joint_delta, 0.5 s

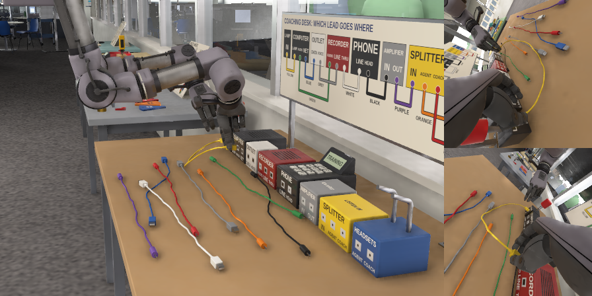R joints 8 -3 98 32 -89 -77, 464 -159 911, 14 -3 -99, 20 98 0, 10, tips 15 35 124, 22 60 125, 5 59 126, -12 43 56, -28 40 51. L joints 10 2 90 40 -84 -98, 491 180 889, 34 -1 -94, 4 100 0, 29, tips 15 -25 124, 22 -69 125, 5 -69 126, -11 -40 66, -27 -37 59. Torso joints 603. Base. Camera 48 -1566 1291, 26 93 -26, 96 -27 0

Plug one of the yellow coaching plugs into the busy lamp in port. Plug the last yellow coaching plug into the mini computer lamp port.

R490499510490515518490t504532485i499483493m500483491r500500500l500500500 L490504521504491508500t500500500i500500500m500500500r500500500l500500500 B500500500
